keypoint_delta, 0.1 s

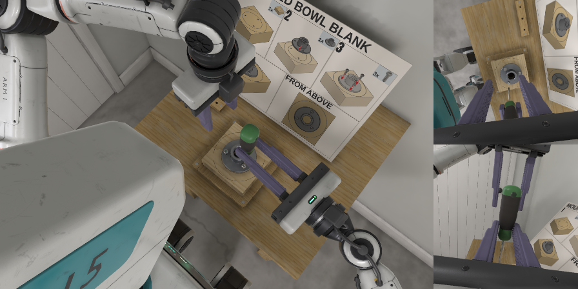R 31 618 215, -69 5 72, 72 0 69, 28. L -25 583 272, 0 100 0, 72 0 70, 53. Base. Camera 1641, -5 94 34, 100 5 0

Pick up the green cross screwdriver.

R500500500518500519479500482 L500500500 B500500500
